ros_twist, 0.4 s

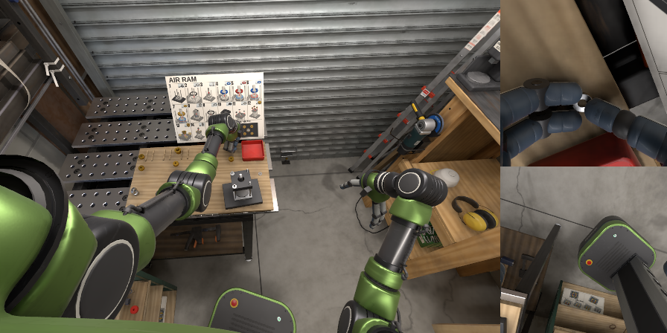R 500 -224 181, 0 0 -100, -71 -70 0, 126, tips 0 -75 146, 12 74 147, -12 74 147. L 726 288 13, 0 0 -100, 97 -23 0, 1, tips 0 9 129, 12 -10 131, -12 -8 131. Base. Camera 103 21 859, 53 16 -83, 29 -96 0

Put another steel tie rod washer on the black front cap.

right_twist: {linear: {x: 0.001, y: 0.000, z: 0.000}, angular: {x: 0.00, y: 0.00, z: 0.00}}
right_gripper: {position: 0.126}
right_thumb: {thumb_x: 0.000, thumb_y: 0.000, thumb_z: 0.000}
right_index: {index_x: 0.000, index_y: 0.000, index_z: 0.000}
right_middle: {middle_x: 0.000, middle_y: 0.000, middle_z: 0.000}
left_twist: {linear: {x: -0.028, y: -0.016, z: 0.100}, angular: {x: -0.02, y: 0.00, z: -0.04}}
left_gripper: {position: 0.000}
left_thumb: {thumb_x: 0.000, thumb_y: 0.000, thumb_z: 0.000}
left_index: {index_x: 0.000, index_y: 0.000, index_z: 0.000}
left_middle: {middle_x: 0.000, middle_y: 0.000, middle_z: 0.000}
cmd_vel: {linear: {x: 0.000, y: 0.000}, angular: {z: 0.000}}
